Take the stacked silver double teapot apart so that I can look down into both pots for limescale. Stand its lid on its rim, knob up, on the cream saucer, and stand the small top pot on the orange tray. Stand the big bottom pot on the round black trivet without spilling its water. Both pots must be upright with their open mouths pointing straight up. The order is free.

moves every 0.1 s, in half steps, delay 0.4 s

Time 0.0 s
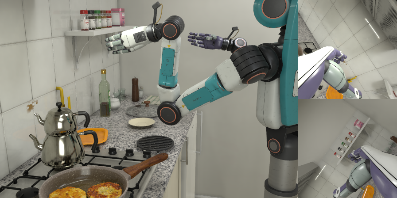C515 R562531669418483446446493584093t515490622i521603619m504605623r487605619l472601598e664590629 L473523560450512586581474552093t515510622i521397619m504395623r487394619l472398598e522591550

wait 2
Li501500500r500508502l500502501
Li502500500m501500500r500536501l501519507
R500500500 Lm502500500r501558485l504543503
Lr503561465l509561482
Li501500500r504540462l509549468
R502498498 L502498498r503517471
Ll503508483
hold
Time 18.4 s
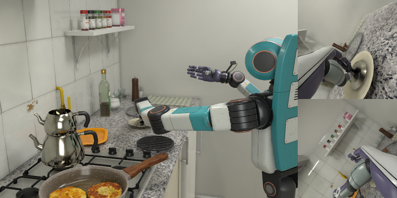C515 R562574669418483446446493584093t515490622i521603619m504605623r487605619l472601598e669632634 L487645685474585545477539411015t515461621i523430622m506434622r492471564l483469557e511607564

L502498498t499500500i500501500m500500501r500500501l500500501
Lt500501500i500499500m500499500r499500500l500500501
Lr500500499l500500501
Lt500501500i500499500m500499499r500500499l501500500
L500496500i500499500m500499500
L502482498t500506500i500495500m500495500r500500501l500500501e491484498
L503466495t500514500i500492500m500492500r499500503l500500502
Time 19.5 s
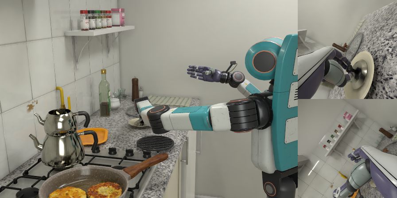C515 R562574669418483446446493584093t515490622i521603619m504605623r487605619l472601598e669632634 L487643685474586545476539411021t515465621i523427622m506431622r493471565l483469557e511605563

L466428435488496502500t500501500r500499503l500498505
L463432432488496502500i500503500r499499503l500499502
L462438428488496502500l500499502e472458446
L460440426488494502500i501503500l500499502
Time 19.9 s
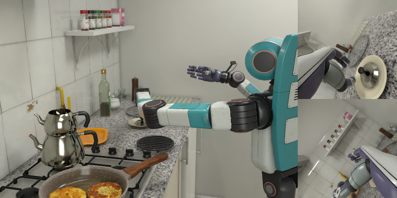C515 R562574669418483446446493584093t515490622i521603619m504605623r487605619l472601598e669632634 L486630679472586542478537410041t515478622i523419623m506425622r492470574l482470565e505598557

L460444424488494502500i501503500
L459448422488496502500i500503500
L457452420486496503500l500500501
L457452420486494503500
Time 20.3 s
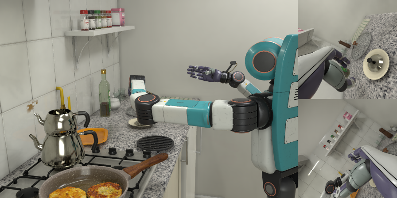C515 R562574669418483446446493584093t515490622i521603619m504605623r487605619l472601598e669632634 L478615664469589534480529406040t515479622i523422623m506426623r491469578l482468569e498589546

L457456420488494502500
L457460419488494502500e491474453
L454460417486494501500
L454462417486494503500
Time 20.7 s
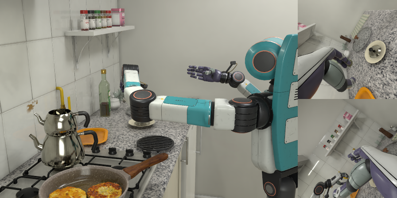C515 R562574669418483446446493584093t515490622i521603619m504605623r487605619l472601598e669632634 L470605649466591526483521404039t515479622i524425623m506426623r491468579l482467570e494583534

L454466417486494503500
L454466415486494503500
L454468415486494503500
L454470415486494503500
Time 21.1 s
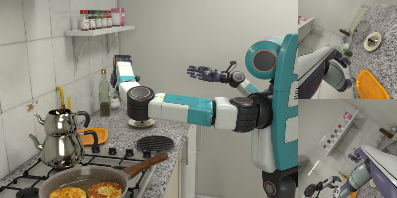C515 R562574669418483446446492584093t515490622i521603619m504605623r487605619l472601598e669632634 L459595628464592514488510401039t515479622i523425623m506426623r491468579l482468570e492578524

L454474415486494503500
L453476413486494503500
L453478411484492503500e503480473
L453480413485492505500
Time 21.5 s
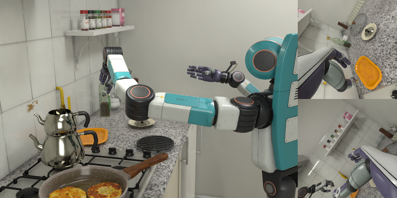C515 R562574669418483446446493584093t515490622i521603619m504605623r487605619l472601598e669632634 L448588609461592504492500400039t515479622i523425623m506426623r491468579l482468570e491575516

L453482413485494505500
L452486413484494503500
L451490411484492503500
L453494413482492503500
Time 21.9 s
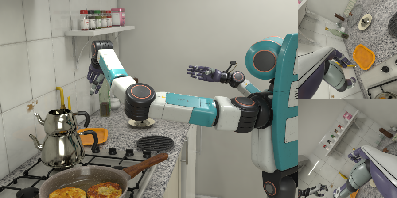C515 R562574669418483446446492584093t515490622i521603619m504605623r487605619l472601598e669632634 L438583590460591492497490401039t515479622i523425623m506426623r491468579l482468570e492572509

L454502415482492503500
L455510419481490506500
L463518432483492505500
L475522452485494505500
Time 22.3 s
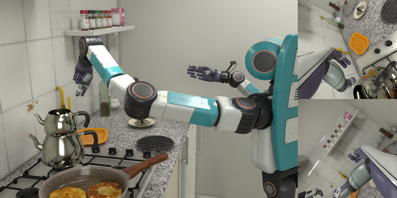C515 R562574669418483446446492584093t515490622i521603619m504605623r487605619l472601598e669632634 L428580573458589481501480402039t515479622i523425623m506426623r491468579l482468570e492570505

L487514474
hold
L500498500
hold
